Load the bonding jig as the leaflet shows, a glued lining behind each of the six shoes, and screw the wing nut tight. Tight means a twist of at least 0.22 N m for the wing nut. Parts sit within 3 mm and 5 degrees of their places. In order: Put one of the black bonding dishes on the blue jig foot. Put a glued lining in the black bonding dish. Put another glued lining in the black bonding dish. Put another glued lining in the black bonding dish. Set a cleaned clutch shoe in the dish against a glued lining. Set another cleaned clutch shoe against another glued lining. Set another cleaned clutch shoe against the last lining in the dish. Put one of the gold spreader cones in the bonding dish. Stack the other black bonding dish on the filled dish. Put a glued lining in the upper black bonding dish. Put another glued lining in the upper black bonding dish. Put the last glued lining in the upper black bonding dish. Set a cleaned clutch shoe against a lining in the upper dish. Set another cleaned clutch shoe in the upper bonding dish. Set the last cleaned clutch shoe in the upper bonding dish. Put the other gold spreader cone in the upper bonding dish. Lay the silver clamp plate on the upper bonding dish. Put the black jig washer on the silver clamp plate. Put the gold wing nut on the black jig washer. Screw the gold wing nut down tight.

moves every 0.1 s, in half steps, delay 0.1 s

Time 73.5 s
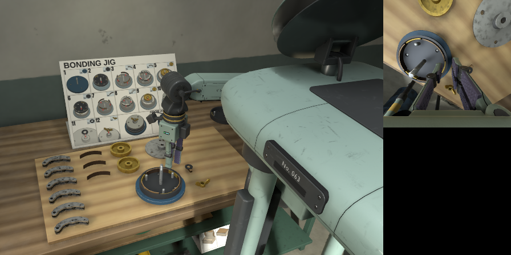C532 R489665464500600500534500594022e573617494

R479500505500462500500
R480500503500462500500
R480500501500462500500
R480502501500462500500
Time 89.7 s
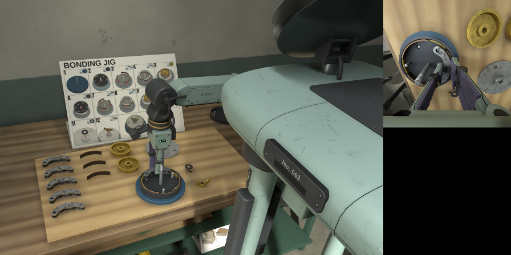C532 R480669460499600501468499595016e562617497

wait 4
R500500500
R500502500
hold
R500500500500500500515
R500500500500500500505
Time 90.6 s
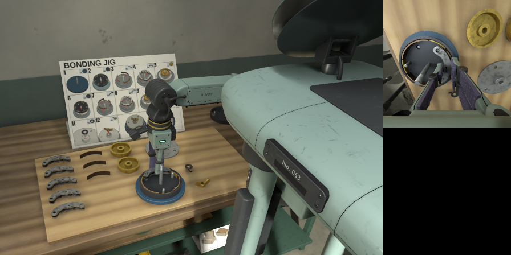C532 R480670460499600500467499595016e562617497

hold
hold
R500502500500500500504
Re499508502
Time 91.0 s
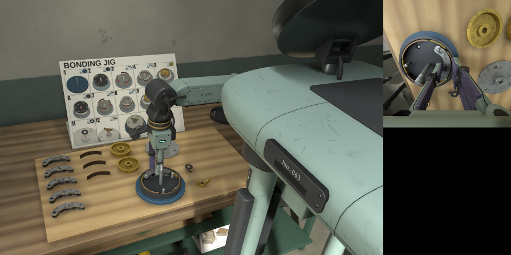C532 R480670460499600501467499595021e562617497

R499500502
hold
hold
hold
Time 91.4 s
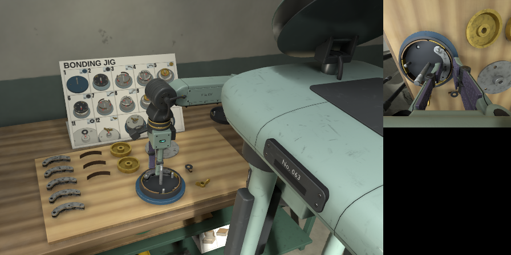C532 R480670460499600501467499595025e562618497

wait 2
R500498500
R500494500
R502486501
R500480500500500500504
R486480497500498500500
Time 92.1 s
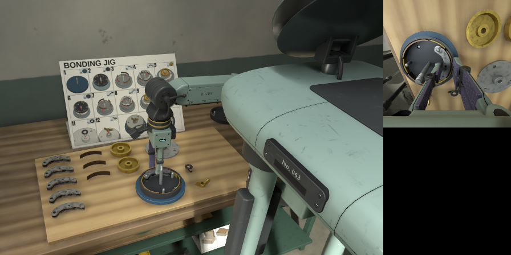C532 R480668460499600501467499595025e562617496

R470482488500496500500
R449486476499494497500
R434488466501492498500
R427494461500492500500
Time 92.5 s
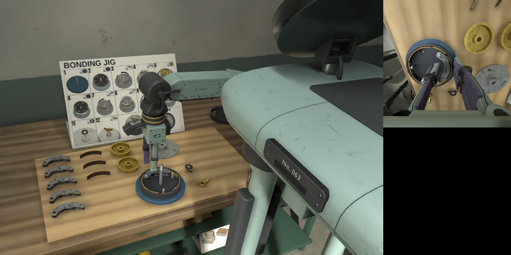C532 R472664457501600500464500593029e550613497

R428498459500492500500
R431502456500496500500
R436506454500502500500
R438508450499504502500
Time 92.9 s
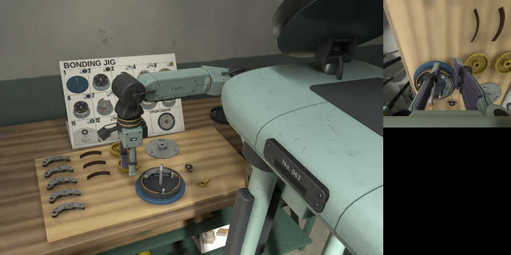C532 R458664448501600500461500592029e532611494

R436508450
R433506446499502502500
R434506449499504502500e422504470
R434506449
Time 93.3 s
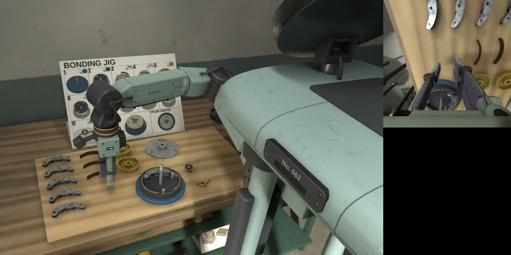C532 R446665438501600500463500593029e520610490

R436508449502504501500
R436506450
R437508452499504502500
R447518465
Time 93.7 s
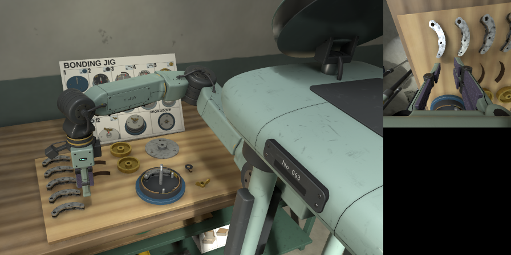C532 R431667426501600501465500594029e500611480

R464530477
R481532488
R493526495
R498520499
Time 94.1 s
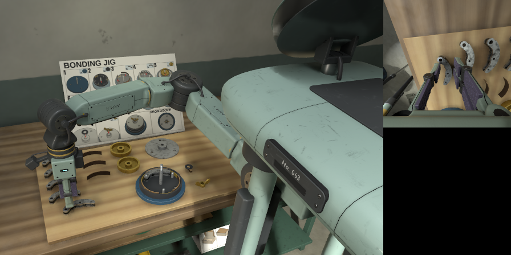C532 R424672422501600500466500594029e495614477

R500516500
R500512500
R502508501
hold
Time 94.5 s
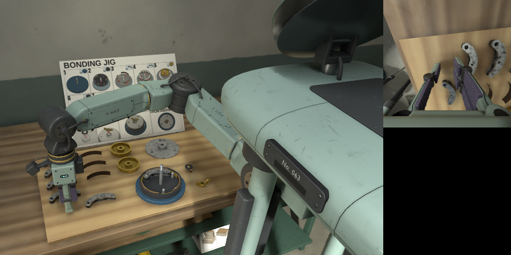C532 R424675422500600500466500594029e495615477

hold
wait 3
R502498501
R504494501
R509490505
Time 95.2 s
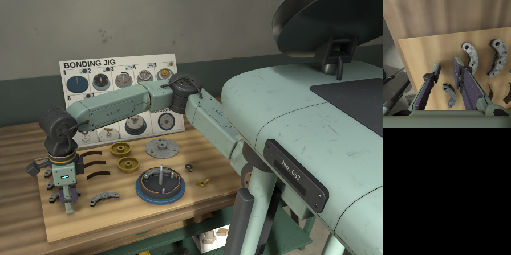C532 R424675422500600500466500594029e496615478

R512486507
R518482509
R525482514
R533488519500498500500
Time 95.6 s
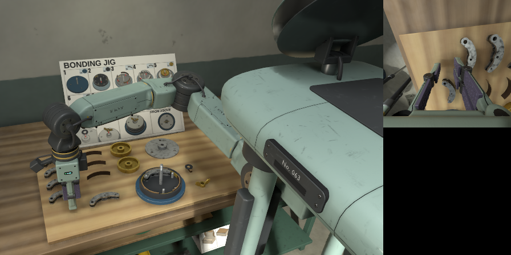C532 R427672424500600500466500594029e499613480

R539496521500496500500
R540500524501496498500
R540500524501496498500
R543500523500496500500
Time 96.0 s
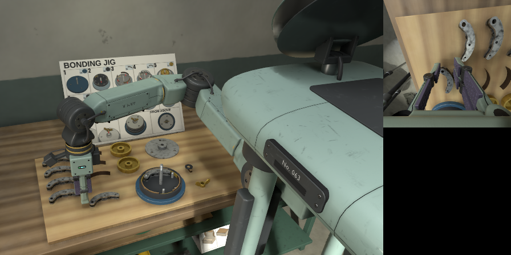C532 R435671428500600500464500593029e507612485

R543500523500496500500
R541502522
R535504520501496498500
R519510512e517512511
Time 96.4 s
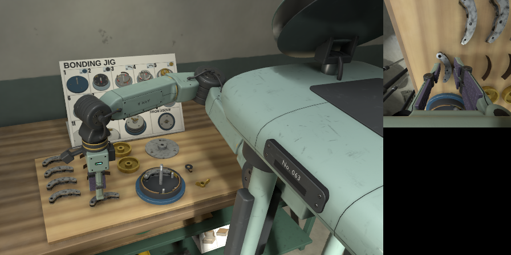C532 R443671433500600501462499592029e514612488

R507516505
R500518500
R500514500
R500510500
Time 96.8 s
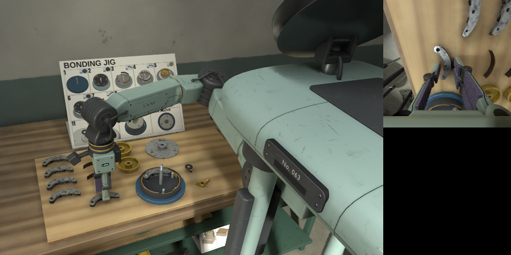C532 R445674434500600501460500592029e516615490

R500508500
hold
hold
hold
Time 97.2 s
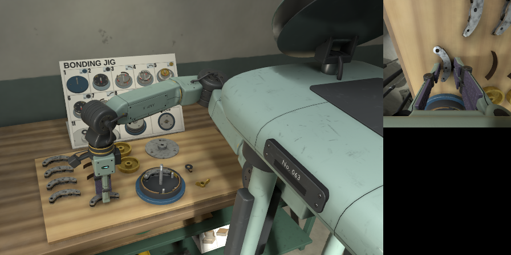C532 R445676434500600501461500592029e516615490

hold
hold
R500500500500500500493
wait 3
R500500500500500500477
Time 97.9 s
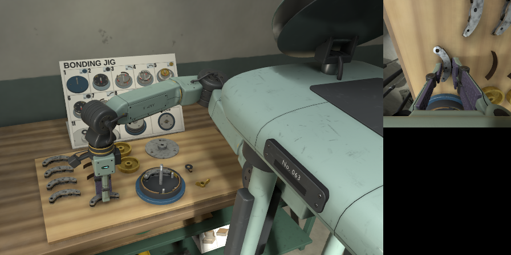C532 R445676434500600501461500592022e516615490

hold
hold
hold
hold
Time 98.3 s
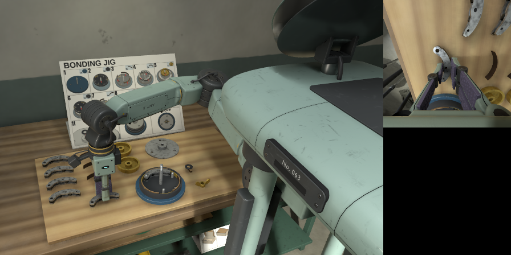C532 R445676434500600501460500592017e516615490

hold
hold
hold
hold
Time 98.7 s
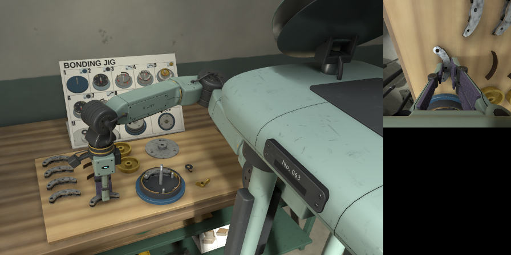C532 R445676434500600501460500592016e516615490

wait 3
R500496500
R500492500
R500484500
R500478500
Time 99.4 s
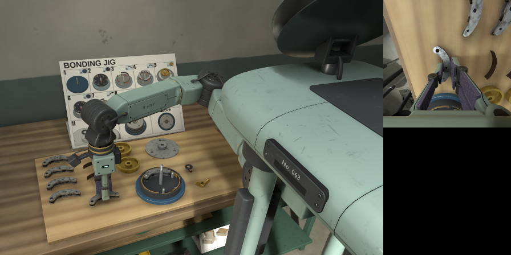C532 R445674434500600501461500592016e516614490

R502474501500498500500
R504470500500492500500
R512472502500480500500
R518476505498468499500
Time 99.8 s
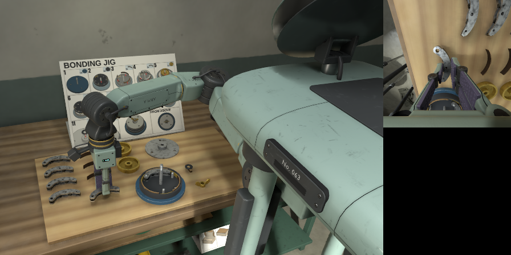C532 R446669434500600501454499589016e517612490

R521478506497464501500
R519478505499462502500
R519482505500462500500
R518488505501462498500
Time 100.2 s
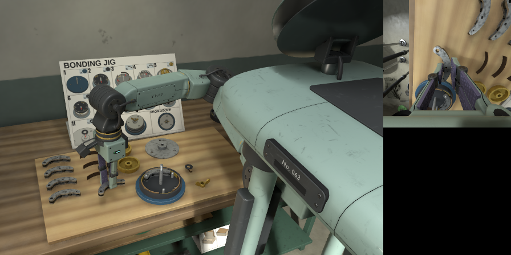C532 R451664435499600500432500573016e522613491

R517494506500462500500
R518496505500462500500
R520498503500462500500
R518498503500462500500
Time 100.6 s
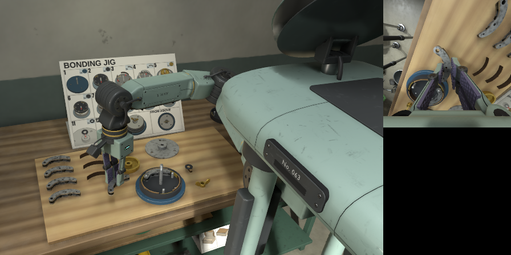C532 R454663436499600500416500555016e524614492

R518498503500460500500
R518498503501462498500
R518498503501462498500
R516498502500462500500e516500504
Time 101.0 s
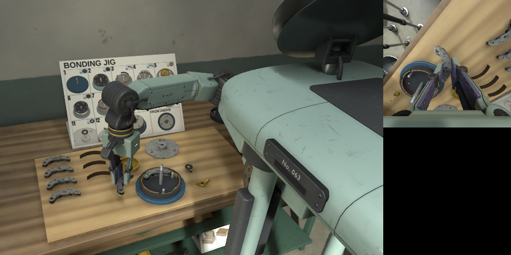C532 R458663437500600500404500527016e527617494

R518498503500462500500e523484502
R518498503500462500500
R518498503498462499500
R516498504498462499500
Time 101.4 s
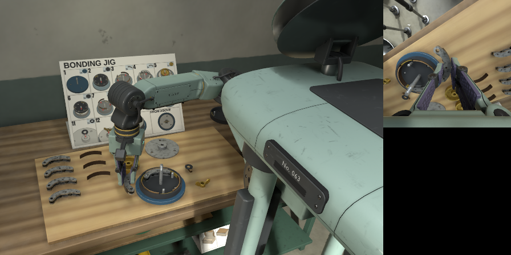C532 R462663437499600500400499503016e530615494

R518498505500462500500
R518498503500462500500e513506505
R518498503500462500500e520490503
R520498503500462500500e526476499
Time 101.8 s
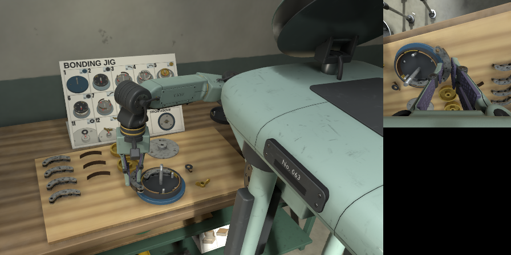C532 R466663438499600499404499472016e534617496

R522500504500462500500
R524498505500460500500
R527500508500460500500
R532502510501462498500
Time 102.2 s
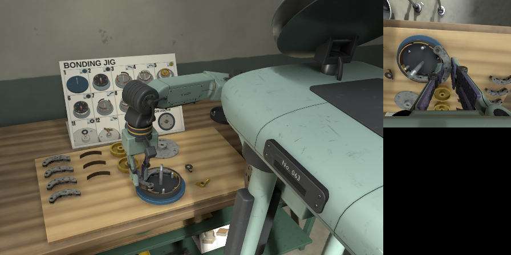C532 R471663439499600499416499446016e540617497

R534504511501464498500e539498504
R531506510500466500500e543480499
R519508505500480500500
R507510503500492500500
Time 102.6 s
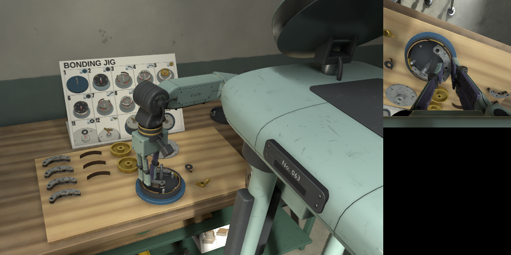C532 R477664441499600500430499429016e547616497

R500510500
R498506499
hold
R500500500
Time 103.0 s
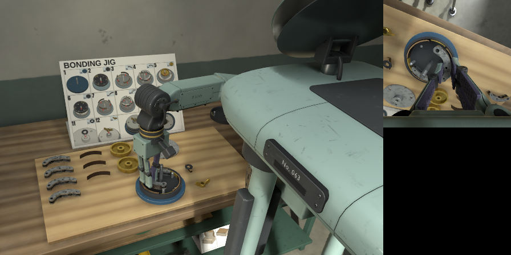C532 R477666441500600500430499428016e547617497

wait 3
R500500500
R500500500500498500500
R501502498
R503502499500498500500
R501504498500496500500
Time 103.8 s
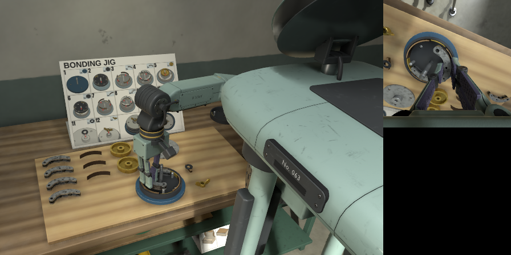C532 R477666441500600500431499427016e547617497

R501504498
R501504498
R500504500
R499506502
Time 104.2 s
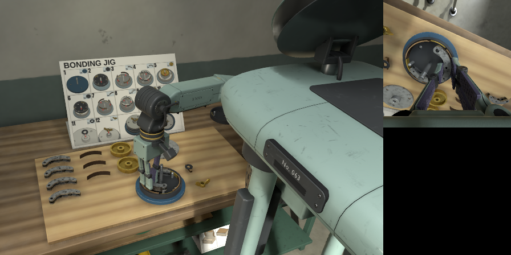C532 R477667441500600499432499427016e547618497

hold
R500502500
hold
R500500500
hold
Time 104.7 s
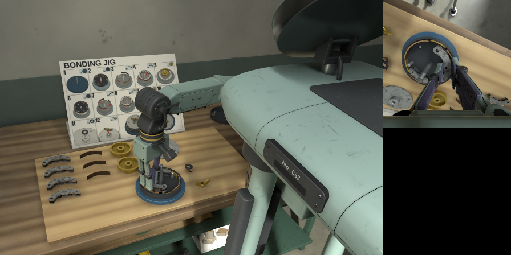C532 R477668441500600499432499426016e547618497

R500500500
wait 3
R500500500
R501502498501500498500
R499504497
R498504499500498500500
R500506500500496500500
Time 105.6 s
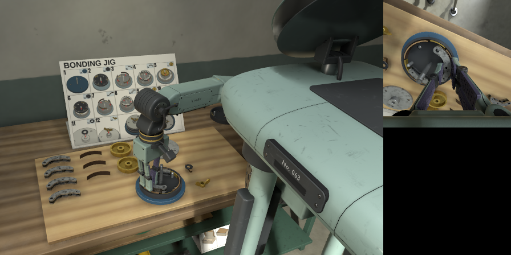C532 R477669441500600500432500426016e546619497

R500504500500496500500
R499502497500496500500
R499502497
R501502498500498500500
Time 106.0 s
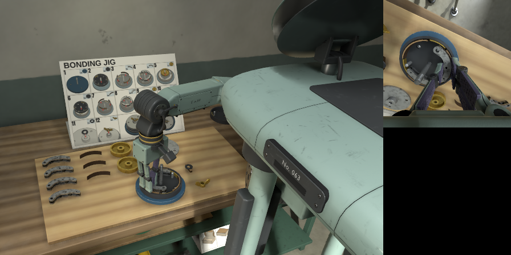C532 R476669441500600500435500424016e546619497

hold
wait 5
R499500502
hold
R500500500500500500514
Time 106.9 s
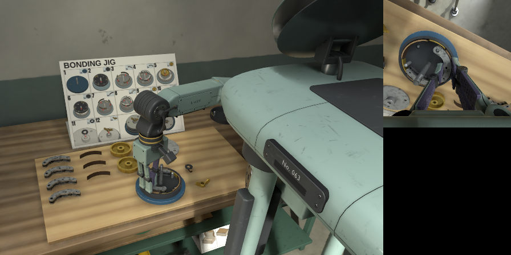C532 R476670441500600500435500424016e546619497

R500500500500500500505
hold
hold
R500500500500500500504
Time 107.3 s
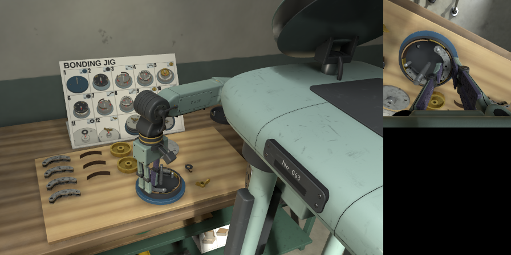C532 R476670441500600500435500424021e546619497

hold
hold
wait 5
R502496501
R502492501
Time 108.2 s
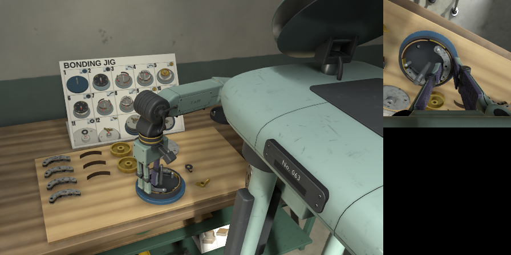C532 R476670441500600500435500424026e546619497

R500486500
R498480499500500500505
R489474496
R478472489500502500503
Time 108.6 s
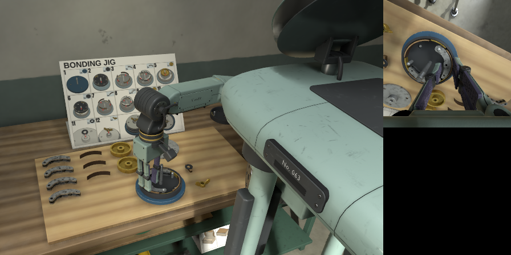C532 R476666441500600500435500424028e545617497

R467478485501510498500
R461488485501518498500
R460496487500528500500
R467498491499536502500
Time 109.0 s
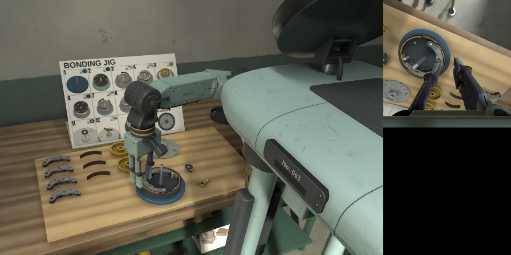C532 R469662438501600500428501430029e536613495

R469498492499538502500
R471498493500538500500
R469500492500540500500
R471500493502540501500
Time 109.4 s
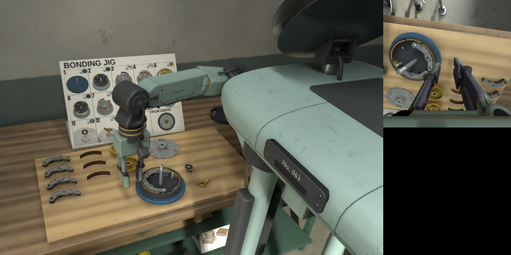C532 R464662436501600500414500449029e533610494

R471500493502538501500
R469500492500538500500
R467500491499540502500
R469500492499540502500
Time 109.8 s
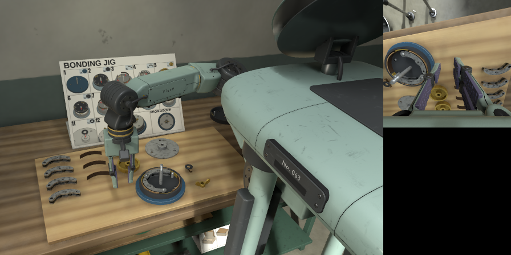C532 R456662434501600500402501479029e526605490

R471500491502538501500
R471498491502538501500
R471498493500538500500
R469498497499538502500
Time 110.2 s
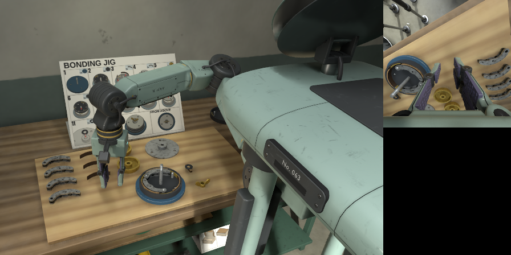C532 R451662433501600501400501504029e522603488

R468504499499538502500e474514494
R465508502499538502500e469526497
R464508503500540500500
R464506503500538500500
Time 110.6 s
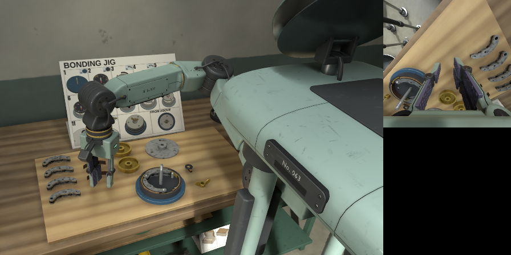C532 R443663433501600500406500534029e515604486

R464506503502538501500
R464508505502538501500
R464508505502538501500
R464506505499540502500
